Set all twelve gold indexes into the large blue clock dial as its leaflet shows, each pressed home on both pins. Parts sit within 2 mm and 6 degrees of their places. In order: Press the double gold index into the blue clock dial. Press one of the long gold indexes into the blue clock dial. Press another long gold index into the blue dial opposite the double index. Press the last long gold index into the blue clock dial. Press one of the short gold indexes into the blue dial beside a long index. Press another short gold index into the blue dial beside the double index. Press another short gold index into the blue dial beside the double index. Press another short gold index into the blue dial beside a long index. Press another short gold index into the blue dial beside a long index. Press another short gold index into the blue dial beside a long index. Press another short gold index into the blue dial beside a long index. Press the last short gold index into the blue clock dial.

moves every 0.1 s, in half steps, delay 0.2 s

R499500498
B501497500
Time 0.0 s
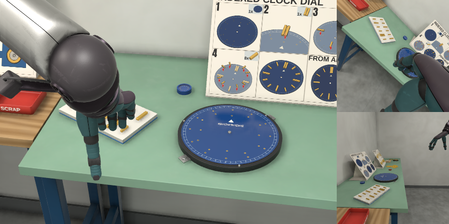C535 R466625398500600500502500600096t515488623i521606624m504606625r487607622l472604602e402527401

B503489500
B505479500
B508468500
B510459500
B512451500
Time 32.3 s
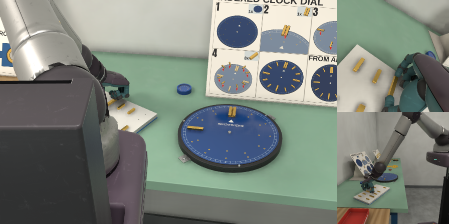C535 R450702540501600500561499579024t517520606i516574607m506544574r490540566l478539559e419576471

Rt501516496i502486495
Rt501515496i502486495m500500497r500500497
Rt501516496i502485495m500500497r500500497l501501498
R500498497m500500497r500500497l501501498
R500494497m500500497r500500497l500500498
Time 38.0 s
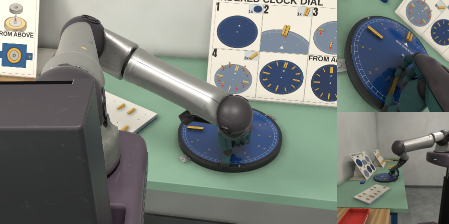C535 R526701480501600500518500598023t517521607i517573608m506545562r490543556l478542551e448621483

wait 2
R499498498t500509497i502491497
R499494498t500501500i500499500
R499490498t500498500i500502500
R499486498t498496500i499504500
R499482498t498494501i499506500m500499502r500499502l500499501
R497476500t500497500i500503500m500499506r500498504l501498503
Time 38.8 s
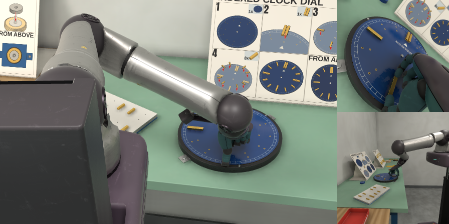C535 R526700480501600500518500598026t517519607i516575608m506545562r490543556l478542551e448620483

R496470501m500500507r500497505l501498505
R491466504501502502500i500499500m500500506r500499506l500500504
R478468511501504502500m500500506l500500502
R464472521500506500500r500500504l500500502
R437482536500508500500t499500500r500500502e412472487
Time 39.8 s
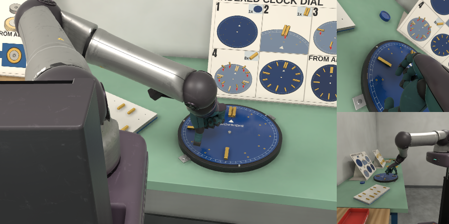C535 R508691491500600500527500596029t516516607i516577608m506544574r490541566l478540558e428610480

R346498577500522500500
R346498577500522500500l500499501
R347498579500522500500
R347498579500522500500
R351500578499522498500
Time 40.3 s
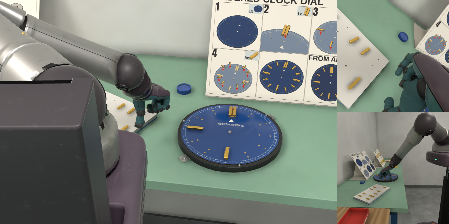C535 R474691508500600500542500591029t516516607i516577608m506544574r490541566l479539560e398593461

R359502578499520498500
R372502573502518499500
R388502566502516499500e569436531
R410506553502514499500e554470530
R434514538500510500500e534498527
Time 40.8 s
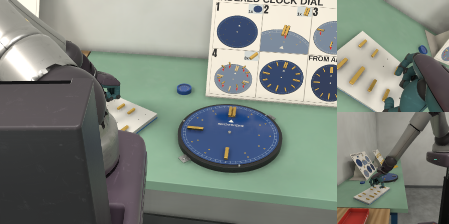C535 R443692524500600500556500583029t516516607i516577608m506544574r490541566l479539560e399572455

R459524522500506500500e512518521
R480528510
R492524503
R500516500
R502508499
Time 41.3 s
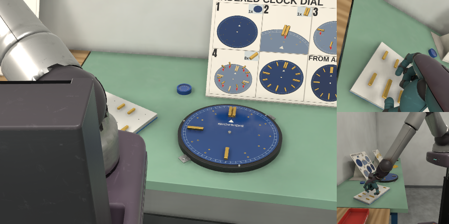C535 R431697531500600500561500580029t516516607i516577608m506544574r490541566l479539560e405571460

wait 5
R503498498
hold
hold
R503506498
R505514496
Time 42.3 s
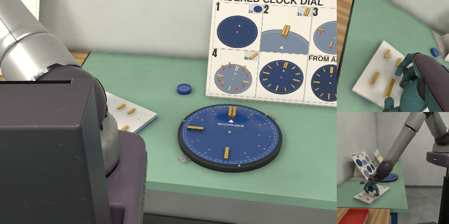C535 R431698532500600500561500580029t516516607i516577608m506544574r490541566l479539560e405573460

R505518496
R503518498
R502514496
R500510497t501505500i501495500
hold
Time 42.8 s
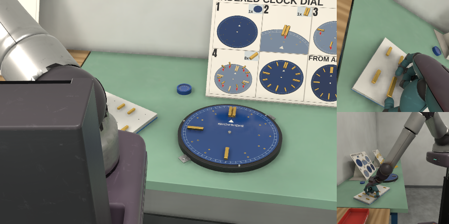C535 R432701531500600500560500580029t516516607i516577608m506544574r490541566l479539560e404575461

R500504497i501495500
Rt500501500i500495500
Rt500504499i500495499m500500499r500500499l500500499
Rt501510497i502489496m500500497r500500497l501500497
Rt501516495i502485494
Ri502486495m500500497r500500497l501501497
Ri502485495m500500497r500500497l501500497
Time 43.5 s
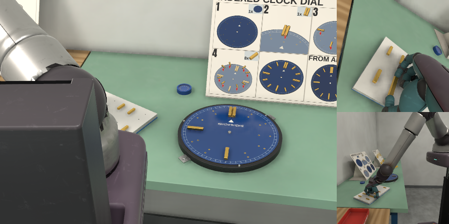C535 R432702531500600500561500579023t516520606i517573607m506544573r490540565l479539559e403577461

R502498499m500500497l501500498
R502496499m500500497r500500497l500500498
R502488499
R503480498m500500497r500501497l500500498
R505464496500502500500
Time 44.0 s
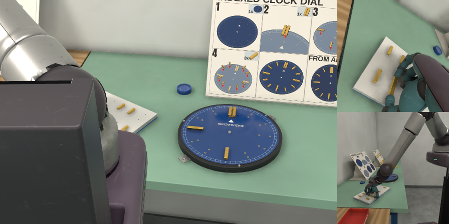C535 R432702531500600500561500580023t516521607i517573607m506544568r490540560l479539555e403577461

R510452493m500500497r500501498l500501498
R520450490500506500500
R533458488500508500500
R557472483500514500500m500501499r499501499l500501499e517476500
R579484480500520500500e519486506
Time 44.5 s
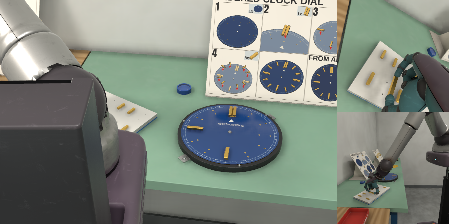C535 R434694531500600500562500578023t516521607i517573607m506544564r490541557l479540552e407568460

R608490471500526500500e524494512
R629496466500532500500e532498521
R647498461500538500500e544500530
R659500457500542500500e556502536
R664502453500544500500
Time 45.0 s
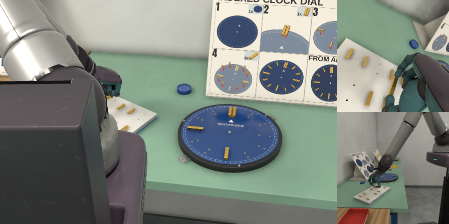C535 R451691526500600500573500568023t516521607i517573607m506545563r490542556l478541551e411566461

R666502449500544500500
R667498448500544500500
R669496447500542500500e601500538
R667496448500542500500e611500534
R666498449500544500500e617502529
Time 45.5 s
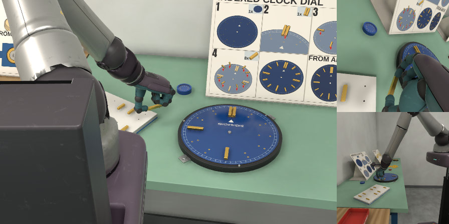C535 R486692517500600500591500541023t516521607i517573607m506545563r490542556l478541551e426566470

R662498452500544500500e627502522
R661498450500544500500e633502513
R657496451500540500500
R649494454502538499500
R630496461500534497500
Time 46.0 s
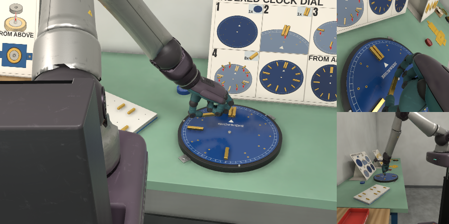C535 R525691505500600500600501507023t516521607i517573607m506545563r490542556l478541551e458566475

R608498469499528498500e604506484
R580502477500520500500
R558504485500514500500
R533514491
R515522494502506499500
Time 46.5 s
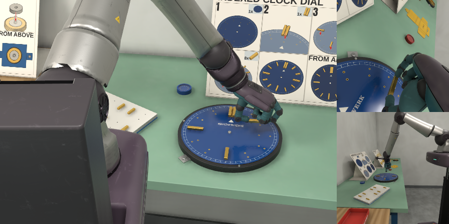C535 R548691499500600500599500486023t516521607i517573607m506545563r490542556l478541551e477567473

R503528498502502499500
R500530497
R500524500
R499518498
hold
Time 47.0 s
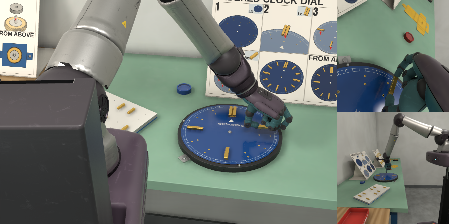C535 R553696498500600500598500482023t516521607i517573607m506545563r490542556l478541551e481572474

R498504497
hold
R499500498
hold
hold
